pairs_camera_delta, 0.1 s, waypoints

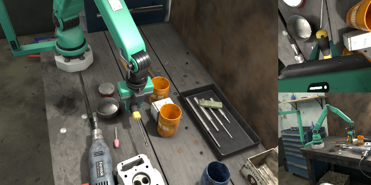R -21 47 915, -10 63 77, 95 -19 27, 33. Camera 771, 3 -69 -72

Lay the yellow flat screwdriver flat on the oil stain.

position x=-3 y=-7 z=-6 rotation rx=+0.2 ry=-0.6 rz=-0.7 grip=-33
